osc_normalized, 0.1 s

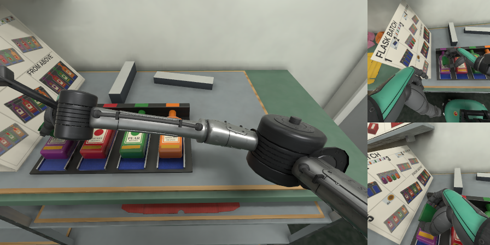R 458 308 101, 1 74 -67, 100 1 3, 44, tips 16 17 124, 21 76 125, 4 76 125, -12 76 122, -28 73 110. L 307 386 213, -15 -47 -87, -88 -35 33, 59, tips 15 3 125, 15 -96 126, 6 -44 74, -10 -40 66, -21 -39 59. Base. Head -1 35. Camera 158 -1 393, 71 -2 -70, -2 -100 0

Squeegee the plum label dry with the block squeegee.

[0.000, 0.010, -0.018, 0.000, 0.000, 0.000, 0.39, 0.000, 0.000, 0.000, 0.000, 0.000, 0.000, 0.000, 0.000, 0.000, 0.000, 0.000, 0.000, 0.000, 0.000, 0.000, 0.000, 0.000, 0.000, 0.000, 0.000, 0.000, -0.22, 0.000, 0.000, 0.000, 0.000, 0.000, 0.000, 0.000, 0.000, 0.000, 0.000, 0.000, 0.000, 0.000, 0.000, 0.000, 0.000, 0.000, 0.000, 0.000, 0.000]
